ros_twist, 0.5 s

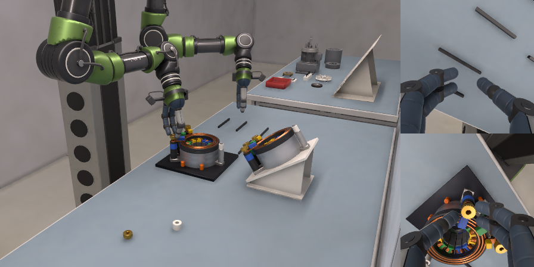R 200 -97 910, -1 1 -100, -67 74 1, 22, tips 0 -20 145, 12 19 147, -12 19 147. L 362 259 892, 0 0 -100, 22 -98 0, 26, tips 0 22 146, 12 -21 147, -12 -21 147. Base. Camera 548 -1153 1365, -22 90 -38, 97 24 0

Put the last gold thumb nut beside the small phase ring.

right_twist: {linear: {x: 0.094, y: -0.123, z: 0.015}, angular: {x: -0.12, y: 0.20, z: -0.86}}
right_gripper: {position: 0.028}
right_thumb: {thumb_x: 0.000, thumb_y: -0.004, thumb_z: 0.001}
right_index: {index_x: 0.000, index_y: 0.003, index_z: 0.000}
right_middle: {middle_x: 0.000, middle_y: 0.003, middle_z: 0.000}
left_twist: {linear: {x: 0.000, y: 0.000, z: 0.000}, angular: {x: 0.00, y: 0.00, z: 0.00}}
left_gripper: {position: 0.026}
left_thumb: {thumb_x: 0.000, thumb_y: 0.000, thumb_z: 0.000}
left_index: {index_x: 0.000, index_y: 0.000, index_z: 0.000}
left_middle: {middle_x: 0.000, middle_y: 0.000, middle_z: 0.000}
cmd_vel: {linear: {x: 0.000, y: 0.000}, angular: {z: 0.000}}
